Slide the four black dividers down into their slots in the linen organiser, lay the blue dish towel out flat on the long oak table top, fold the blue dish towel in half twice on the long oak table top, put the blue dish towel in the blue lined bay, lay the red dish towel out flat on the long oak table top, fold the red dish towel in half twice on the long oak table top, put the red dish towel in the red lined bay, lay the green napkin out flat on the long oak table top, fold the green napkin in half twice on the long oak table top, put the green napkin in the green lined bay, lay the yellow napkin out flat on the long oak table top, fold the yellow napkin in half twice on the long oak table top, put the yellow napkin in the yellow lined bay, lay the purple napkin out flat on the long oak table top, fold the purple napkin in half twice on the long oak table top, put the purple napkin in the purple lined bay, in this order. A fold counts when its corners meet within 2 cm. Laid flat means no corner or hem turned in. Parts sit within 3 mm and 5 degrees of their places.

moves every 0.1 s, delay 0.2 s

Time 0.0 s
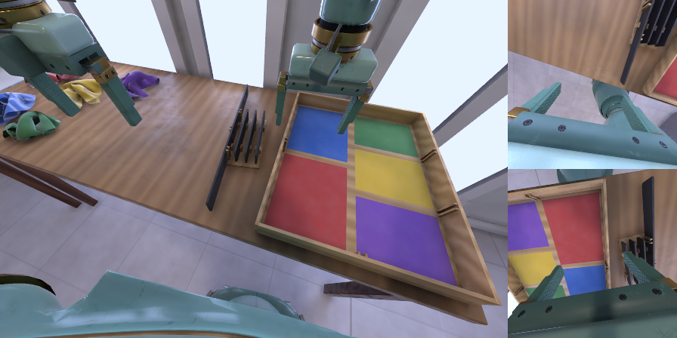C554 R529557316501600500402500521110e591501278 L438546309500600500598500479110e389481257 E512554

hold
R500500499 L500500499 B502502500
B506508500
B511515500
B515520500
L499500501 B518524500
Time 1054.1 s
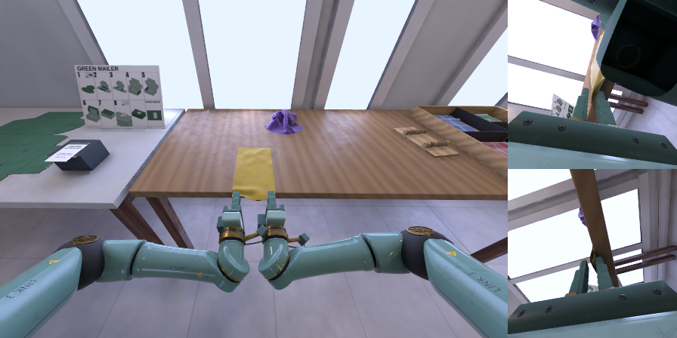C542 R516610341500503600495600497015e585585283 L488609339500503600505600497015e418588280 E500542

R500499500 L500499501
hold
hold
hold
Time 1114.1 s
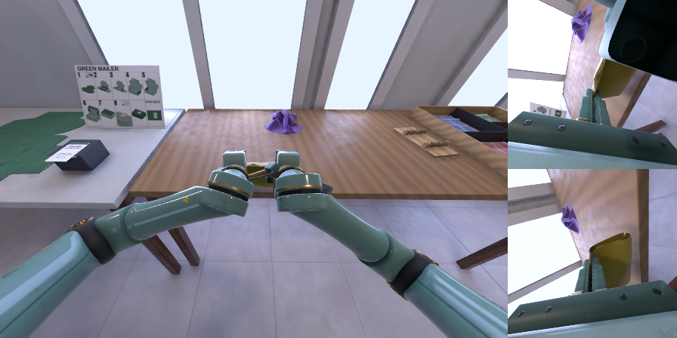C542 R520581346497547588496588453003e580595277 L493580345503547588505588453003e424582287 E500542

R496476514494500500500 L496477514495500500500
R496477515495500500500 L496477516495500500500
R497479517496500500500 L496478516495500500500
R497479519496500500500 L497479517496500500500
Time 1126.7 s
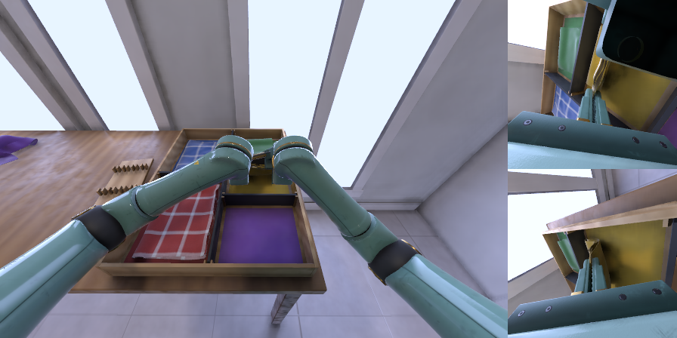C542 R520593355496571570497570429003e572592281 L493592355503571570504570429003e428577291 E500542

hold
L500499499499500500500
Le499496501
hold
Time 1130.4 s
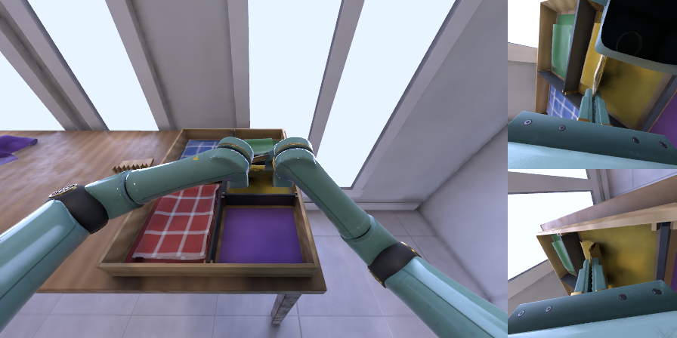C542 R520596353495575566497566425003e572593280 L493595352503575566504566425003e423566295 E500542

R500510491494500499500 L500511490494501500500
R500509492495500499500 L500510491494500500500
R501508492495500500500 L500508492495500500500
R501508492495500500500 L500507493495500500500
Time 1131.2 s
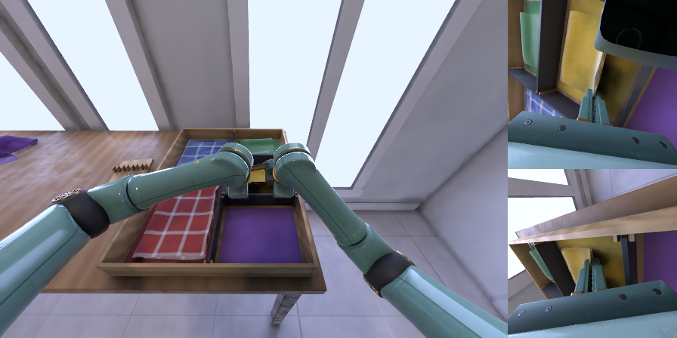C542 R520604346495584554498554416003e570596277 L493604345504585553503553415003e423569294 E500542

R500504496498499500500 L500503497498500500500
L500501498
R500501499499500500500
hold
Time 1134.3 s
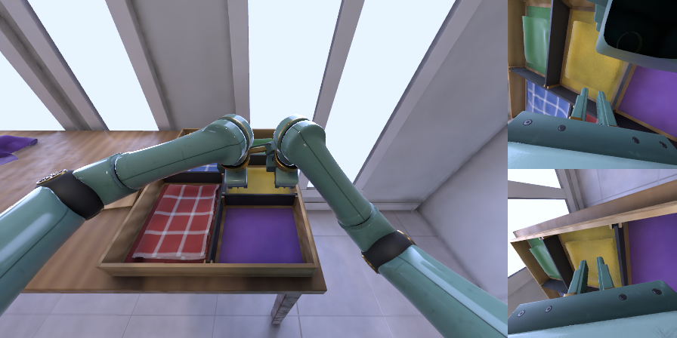C542 R520591341495590544498544410018e570586286 L493590340505590544503544410017e423558297 E500542

R500495501 L500496501
hold
hold
hold
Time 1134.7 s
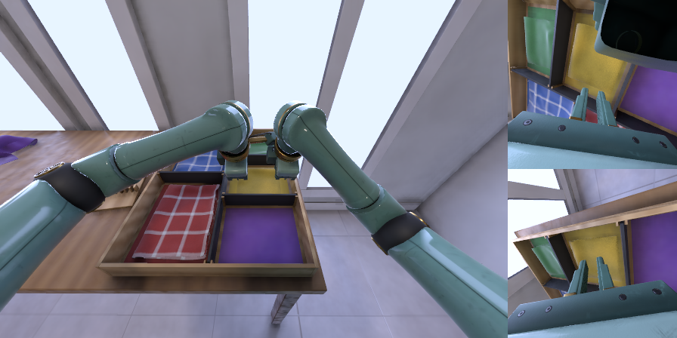C542 R520587343495591542498542409018e573579290 L493587342504591541503541409017e424555298 E500542

hold
R501497501499500500526 L497497501499500500527
R502495504498500500500e505488506 L494495504
R504493509497499499500e507481509 L489492509498500501500
R506490512496499498500e506476511 L486489513496500502500
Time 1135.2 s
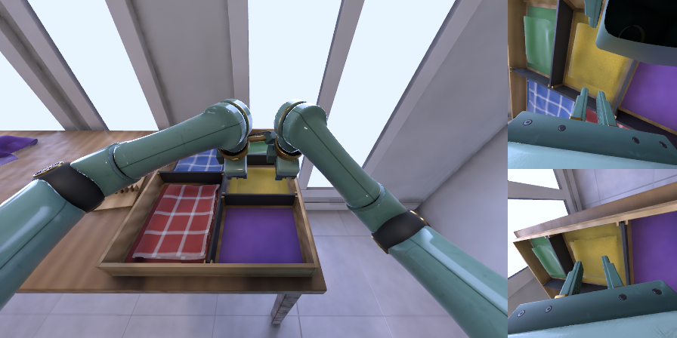C542 R520587343495591541498541409044e573579290 L492586343505592540503540408032e424555298 E500542

R506488515495500499500e504473511 L484487515495500502500
R506487517495500499500e502472511 L483487515495500501500
R506487517495500499500e499474510 L483486515495500501500
R505487516495500499500e495478508 L483486515495500502500
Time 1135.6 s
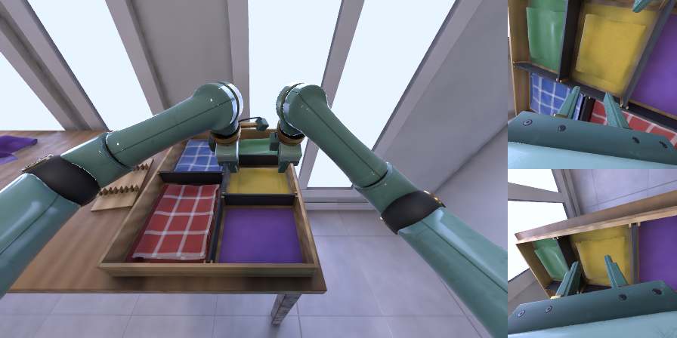C542 R522583349497594534499534406044e576569295 L486582348503594534502534406044e423552298 E500542

R505487515496500499500e495478507 L484486516495500502500
R506488513496500498500e496477506 L486488514496500501500
R505490510e496483504 L489491510497500501500
R502493506499500500500 L492494506
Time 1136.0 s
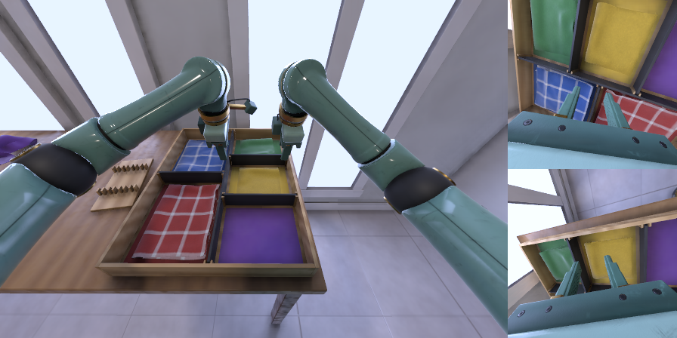C542 R525577356499596527500527404044e574558298 L479576355501596526501526404044e423546299 E500542

hold
hold
hold
hold
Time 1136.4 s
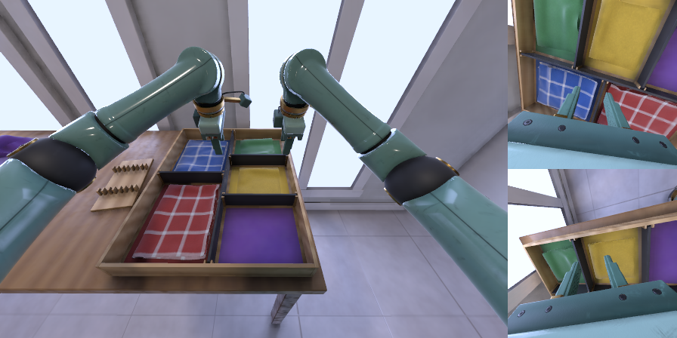C542 R526575359499597525500525403044e573553300 L476574358500597524501524403044e424544300 E500542

B500502500
B501506500
B501510500
R499499500 B501515500
B501519500
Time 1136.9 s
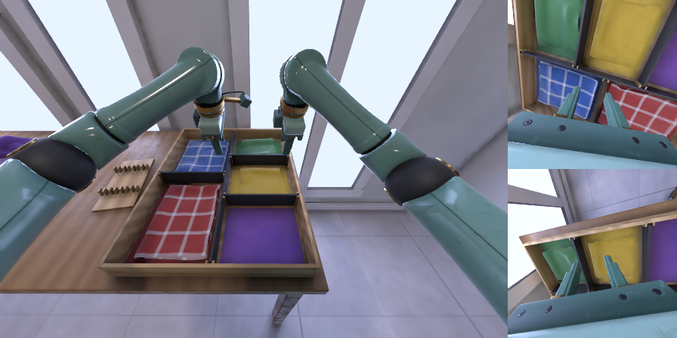C542 R526575359499597525500525403044e573553300 L476574358500597525501525403044e425544300 E500542

B502523500
B502528500
L499499500 B502532500
B502536500
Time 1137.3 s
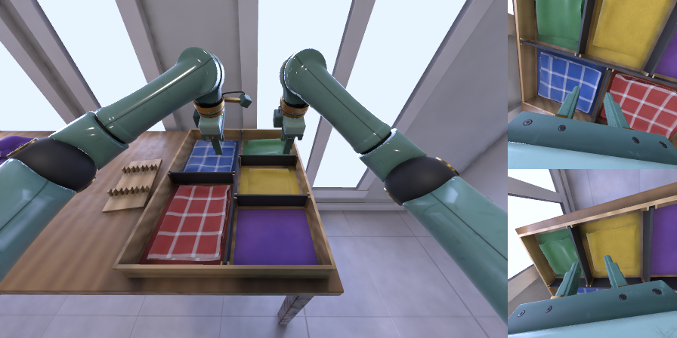C542 R526575359499597525500525403044e574553300 L476574358500597525501525403044e425544299 E500542

B503540500
B504544500
B504547501
B503550501
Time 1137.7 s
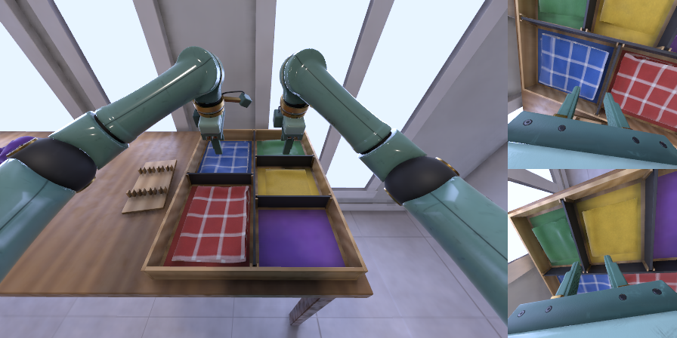C542 R526575359499597525500525403044e575553300 L476574358500597525501525403044e426544299 E500542

B503553500
B504557500
B505559500
B505562500
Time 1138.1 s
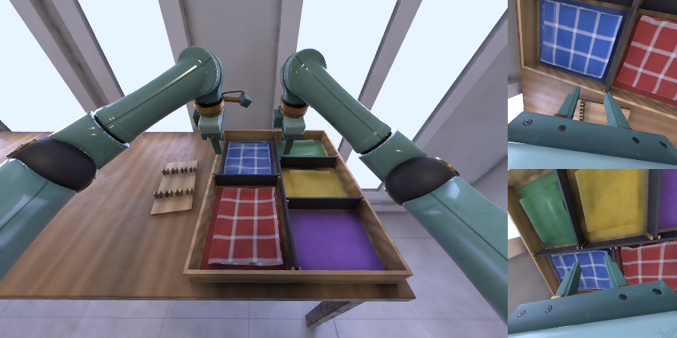C542 R526575359499597525500525403044e576553300 L476574358500597525501525403044e427544299 E500542

B505564501
B505567500
B505569500
B505570500
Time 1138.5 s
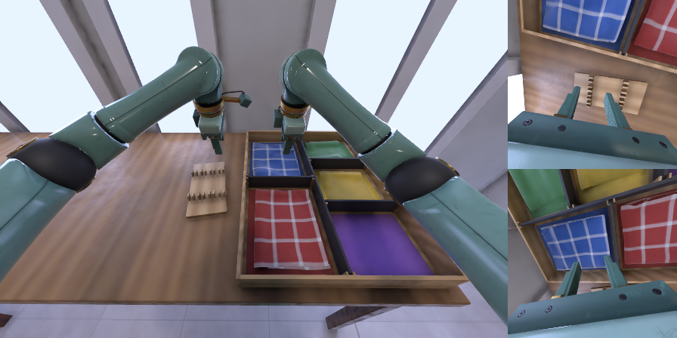C542 R526575359499597525500525403044e576553299 L476574358500597525501525403044e428544299 E500542

B505571501
B505573501
B505574500
B505574500
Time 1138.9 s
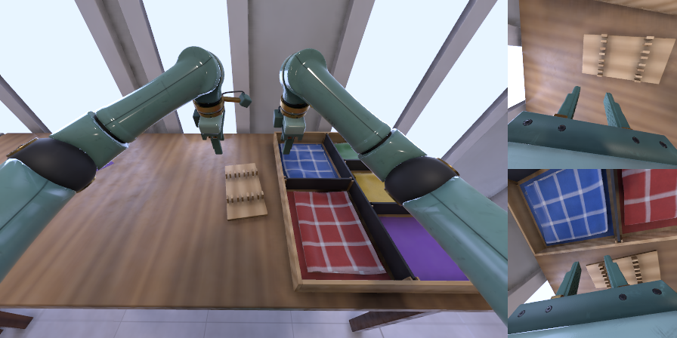C542 R526575359499597525500525403044e577553299 L476574358500597525501525403044e428544299 E500542

B506575500
B506575500
B505575501
B505575501
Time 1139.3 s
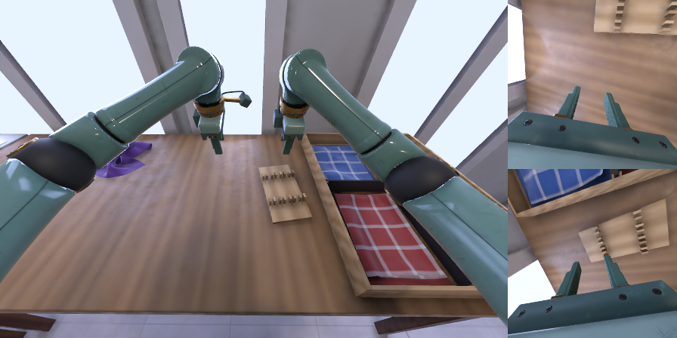C542 R526575359499597525500525403044e577553299 L476574358500597525501525403044e428544299 E500542

B505573500
B505572500
B506572501
B506570501
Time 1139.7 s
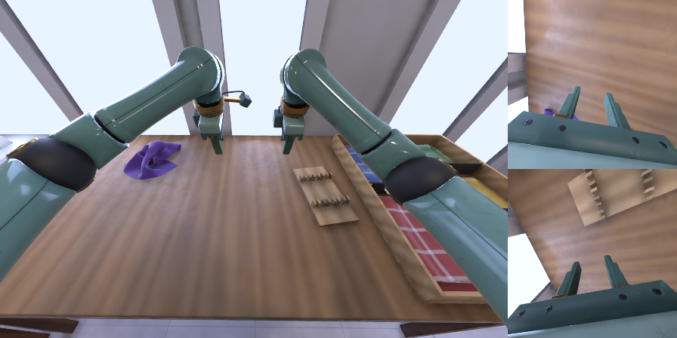C542 R526575359499597525500525403044e577553299 L476574358500597525501525403044e428544299 E500542

B505568500
B505567500
B505565500
B504562500
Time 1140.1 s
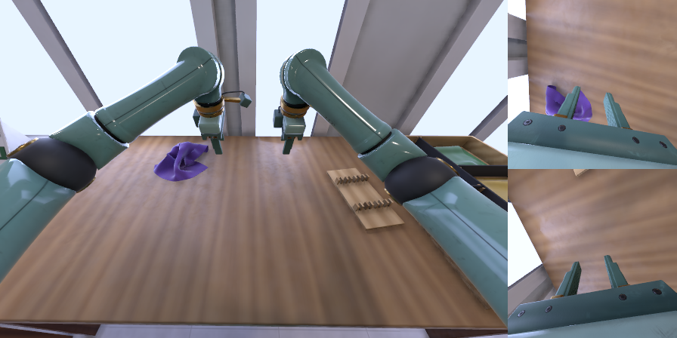C542 R526575359499597525500525403044e576553299 L476574358500597525501525403044e428544299 E500542

B504559501
B504557500
B504554500
B504551500
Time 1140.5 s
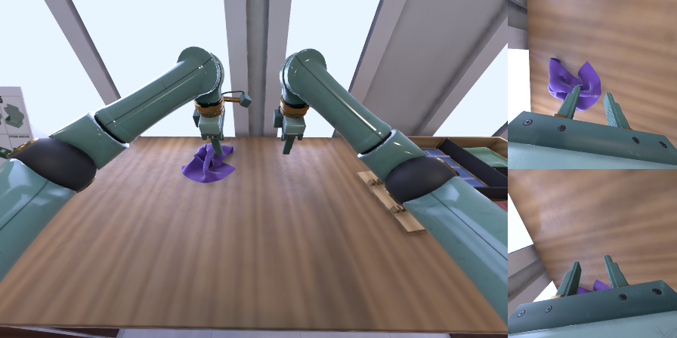C542 R526575359499597525500525403044e576553299 L476574358500597525501525403044e427544299 E500542

B503547500
B503543500
B503539501
B503536501
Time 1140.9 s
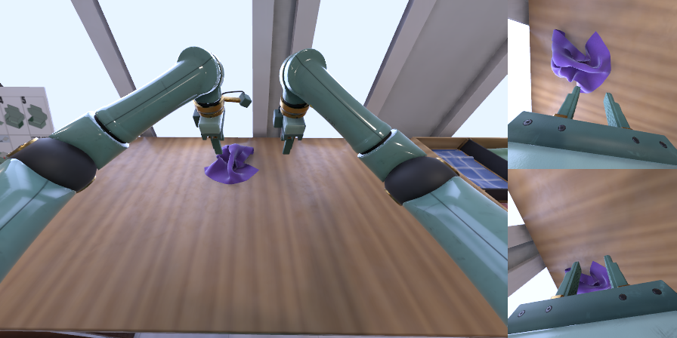C542 R526575359500597525500525403044e575553299 L476574358500597525501525403044e427544299 E500542

B502532500
B502528500
B502524500
B501519500
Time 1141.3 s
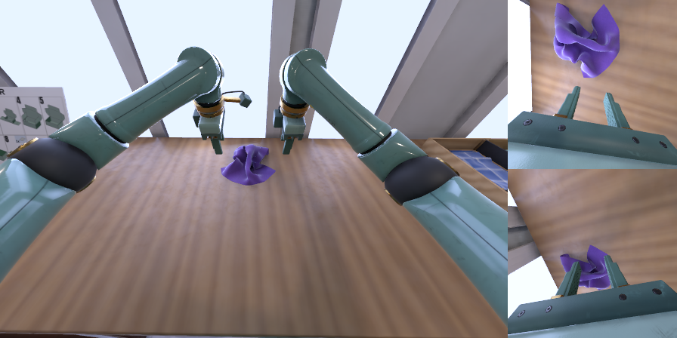C542 R526575359500597525500525403044e575553299 L476574358500597525501525403044e426544299 E500542

B501515500
B501511500
B501506500
hold
